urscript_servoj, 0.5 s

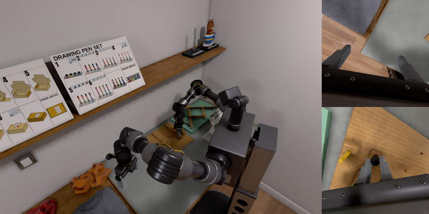R joints 95 31 -115 112 -67 -4 146, 469 -223 53, 0 0 -100, -39 92 0, 20. L joints -20 140 21 107 -66 41 134, 447 448 360, 0 0 -100, 0 -100 0, 110. Torso joints 707. Base. Camera 7 826 1201, 42 -69 -59, -87 -49 -4
servoj([1.6619, 0.5386, -2.0111, 1.9462, -1.1739, -0.0624, 2.5502]) # right
rq_move(209) # right
servoj([-0.3543, 2.4362, 0.3590, 1.8590, -1.1499, 0.7120, 2.3373]) # left
rq_move(0) # left
set_torso([0.707])
set_base([0.000, 0.000, 0.0000])

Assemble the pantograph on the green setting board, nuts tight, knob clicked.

servoj([1.6656, 0.5365, -2.0168, 1.9502, -1.1698, -0.0622, 2.5545]) # right
rq_move(254) # right
servoj([-0.3543, 2.4334, 0.3583, 1.8631, -1.1477, 0.7078, 2.3401]) # left
set_torso([0.722])
set_base([0.000, 0.000, 0.0001])
